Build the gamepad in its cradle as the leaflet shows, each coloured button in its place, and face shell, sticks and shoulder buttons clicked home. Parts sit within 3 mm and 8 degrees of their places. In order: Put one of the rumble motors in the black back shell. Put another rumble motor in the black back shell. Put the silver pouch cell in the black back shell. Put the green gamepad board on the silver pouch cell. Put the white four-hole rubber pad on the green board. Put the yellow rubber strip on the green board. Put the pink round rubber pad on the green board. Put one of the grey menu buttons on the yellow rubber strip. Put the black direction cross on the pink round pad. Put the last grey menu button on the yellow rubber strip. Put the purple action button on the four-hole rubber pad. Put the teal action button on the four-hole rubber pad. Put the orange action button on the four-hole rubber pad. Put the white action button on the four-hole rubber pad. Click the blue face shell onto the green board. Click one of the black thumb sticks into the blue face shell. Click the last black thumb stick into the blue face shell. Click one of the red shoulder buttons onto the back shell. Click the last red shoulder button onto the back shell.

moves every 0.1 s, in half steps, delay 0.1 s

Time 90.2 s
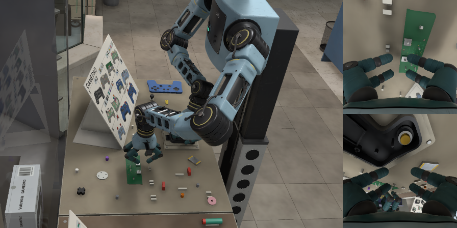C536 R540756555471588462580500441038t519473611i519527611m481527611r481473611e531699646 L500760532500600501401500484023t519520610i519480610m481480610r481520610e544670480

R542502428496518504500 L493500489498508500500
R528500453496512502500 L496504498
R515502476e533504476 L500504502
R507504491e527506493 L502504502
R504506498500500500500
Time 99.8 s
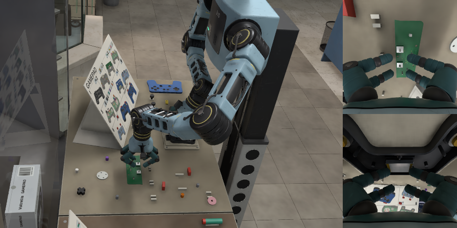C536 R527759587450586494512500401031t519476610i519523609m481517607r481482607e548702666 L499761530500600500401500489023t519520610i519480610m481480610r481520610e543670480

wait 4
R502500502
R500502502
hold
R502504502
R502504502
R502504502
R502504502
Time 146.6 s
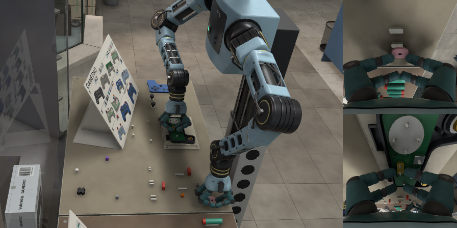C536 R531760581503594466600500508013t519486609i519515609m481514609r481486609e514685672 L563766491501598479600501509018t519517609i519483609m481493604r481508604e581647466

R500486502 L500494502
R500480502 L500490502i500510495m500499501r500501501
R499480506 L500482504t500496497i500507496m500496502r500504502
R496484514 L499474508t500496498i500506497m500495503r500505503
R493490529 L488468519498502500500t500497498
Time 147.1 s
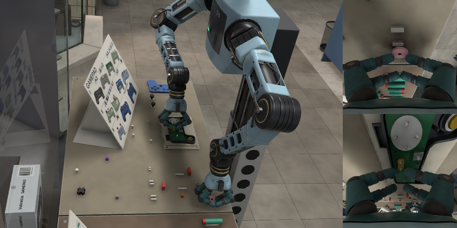C536 R531757582503594466600500508013t519486609i519515609m481514609r481486609e513683673 L563763491501598479600501509018t519517609i519483610m481490606r481511606e579645465

R487496545500502500500 L474470537496504500500m500498501r500502501
R485500563502504500500t500495500i500505500m500505500r500495501 L455478561492506499500
R485500575502506500500 L438486586488508499500
R487500583502506500500i500504500r500495500 L430490605486510498500
R492500588502506500500 L426490616486510500500t500497499i500504498m500502499r500498499
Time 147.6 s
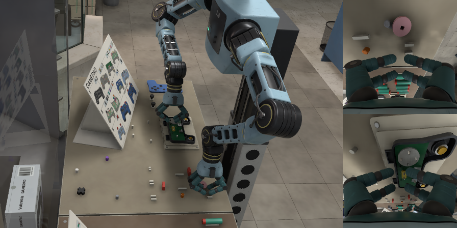C536 R528756593502594467600500506020t519482609i519518609m481517609r481483609e514680681 L555759501501597475600501505011t519514607i519487607m481488607r481512607e582651467

R496500592502506500500 L429490625486512500500t500501502i500498502m500498502r500502502
R499500595502508500500 L433490629484512500500t500500501i500500501m500501501r500499501
R501500597502508500500 L440490634484512500500t500501502i500498502m500498502r500502502
R503500597502506500500 L450488637484512500500t500500501
R505500597502506500500 L460488642484512502500i500499501m500498501r500501501
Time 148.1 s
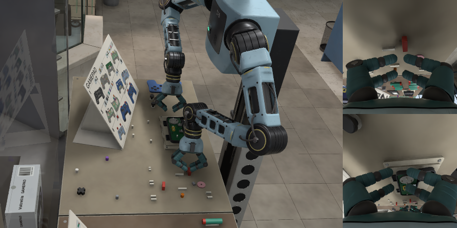C536 R527756611500595468600501501022t519481609i519519609m481519609r481481609e521671696 L541758527499593464600500497010t519514608i519488608m481488608r481513608e587683485

R507502597502506500500 L468488643486512502500i500499501
R509502596502506500500 L476486644486512502500e443570628
R509502598504506500500 L484486643486512502500e462554639
R507500595504506500500 L491488632488512503500e495538646
R504500593502506500500 L495490614490510503500e519522637
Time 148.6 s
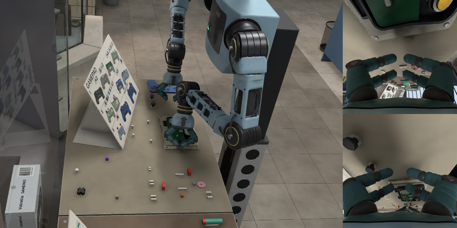C536 R528757634498595470600501497022t519481609i519519609m481519609r481481609e534657711 L534755558494588453599500488011t519514609i519487609m481487609r481514609e577703519

R500500591502506500500 L500494585492508501500e522510607
R496498588502508500500 L504496555e514502568
R490500585504508498500 L503502528e512500538
R487500581 L501506510e512498519
R479502578504506500500 L500508500e515498512
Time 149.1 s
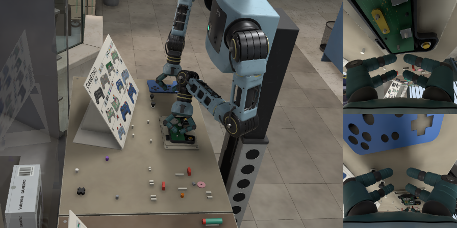C536 R526757652497596471600500492022t519481609i519519609m481519609r481481609e543647717 L534755570493586450599500484011t519514609i519487609m481487609r481514609e580704534

R476500574502506500500 L502508498e515498510
R468500571502508500500 Le513498508
R459500564502508500500
R449500557
R440498550504506500500
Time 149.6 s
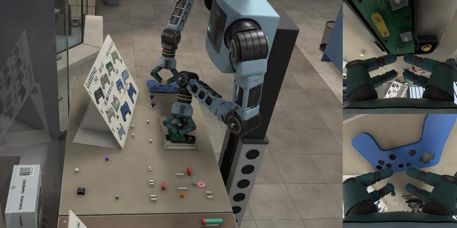C536 R520757666496596472599500487022t519481609i519519609m481519609r481481609e548643718 L534756570492587450599500484011t519514609i519487609m481487609r481514609e583704535

R429498544504506500500
R417498537504506500500
R406498528502506500500
R395496518502508500500
R382496509
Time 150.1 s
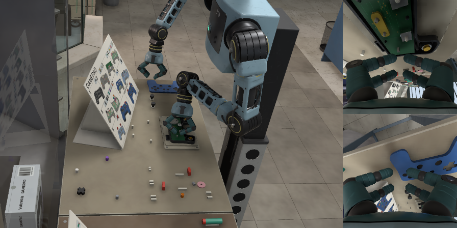C536 R502757674495597474599500483022t519481609i519519609m481519609r481481609e543644717 L534756570492587450599500484011t519514609i519487609m481487609r481514609e583704535

R369496499502508500500
R362500490504506500500e421532467
R363506484504506500500e410538456
R377514482e417536452
R407522483502504502500e431536454
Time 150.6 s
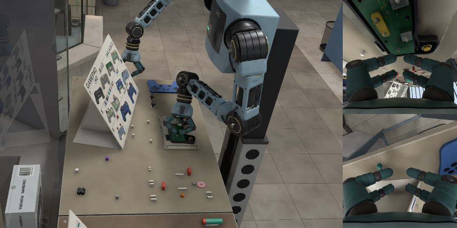C536 R474758673495597476598500479022t519481609i519519609m481519609r481481609e527652710 L534756570492587451599500484011t519514609i519487609m481487609r481514609e583704535

R439524487
R471522493502502502500
R490516497
hold
hold
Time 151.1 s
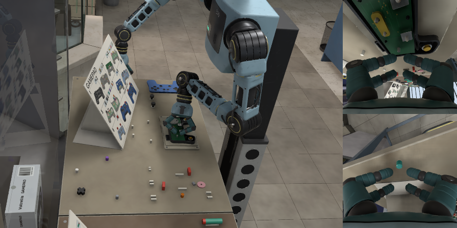C536 R467762672494597476598500478022t519481609i519519609m481519609r481481609e521656705 L534756570492587450599500484011t519514609i519487609m481487609r481514609e583704535

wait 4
L502500496
R502496496
hold
L500500496
hold
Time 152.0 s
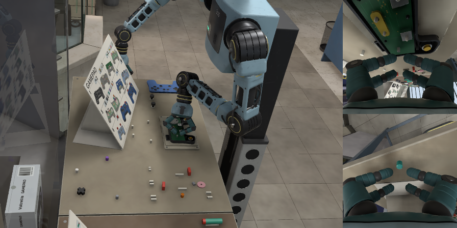C536 R466762672494597476597501478022t519481609i519519609m481519609r481481609e521656705 L534756570492587450599500484011t519514609i519487609m481487609r481514609e583704535

hold
L502500498
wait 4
L502496498
L502494498e511500507
L502492498e517498512
L502492498e519496512
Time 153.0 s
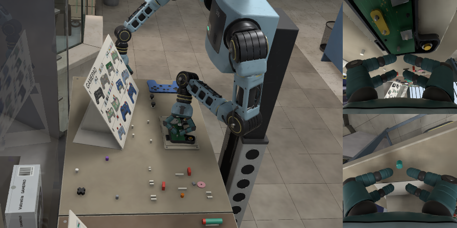C536 R466762672494597476597501478022t519481609i519519609m481519609r481481609e521656705 L534755570493587451599500484011t519514609i519487609m481487609r481514609e584704536

L505494493500504500500e520496504
L506498483502508500500e523494493
L510502465502518500500e535492472
L514504447504526500500t500506500i500493500m500494500r500506500e546488451
L518504430504534498500t500512501i500488501m500488501r500512501e547482423
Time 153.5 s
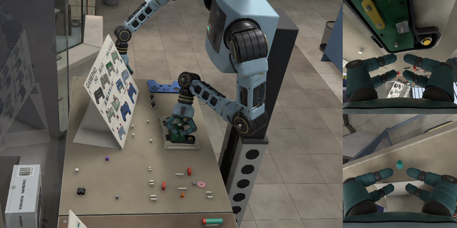C536 R466762672494597476597500478022t519481609i519519609m481519609r481481609e521656705 L535755565489587453597500476013t519515609i519486609m481486609r481514609e590702532

L521504418506542499500
L522504412506546499500
L524506410506546497500t500502500
L524506410506546497500
L524506412506548497500
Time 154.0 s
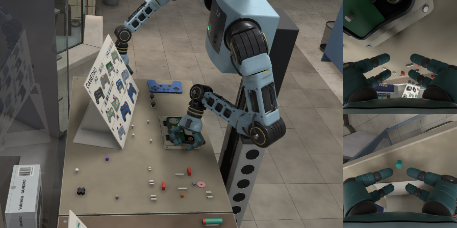C536 R467762671494597476598501478022t519481609i519519609m481519609r481481609e521656705 L539756550478590461587500451034t519525610i519475610m481475610r481525610e597697514

L526506412507548495500
L526506412505548494500
L526504412505546494500
L528504413505546494500
L528504415505546493500
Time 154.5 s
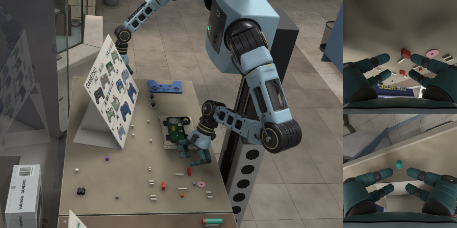C536 R467762671494597476598501478022t519481609i519519609m481519609r481481609e521656705 L543757532470592474565500424034t519525610i519475610m481475610r481525610e598681488

L528506417505546493500
L527506425503542492500
L524504434503536494500
L518502452502526496500
L512502469500516498500
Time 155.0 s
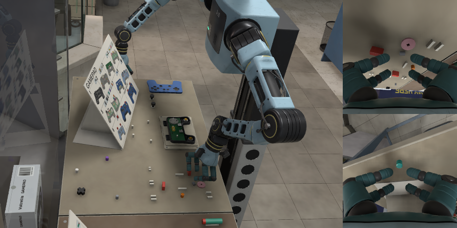C536 R466762671494597476597501478022t519481609i519519609m481519609r481481609e521656705 L548759516468594487538500408034t519525610i519475610m481475610r481525610e588657470

hold
L503504492
L502506498
hold
L502504500
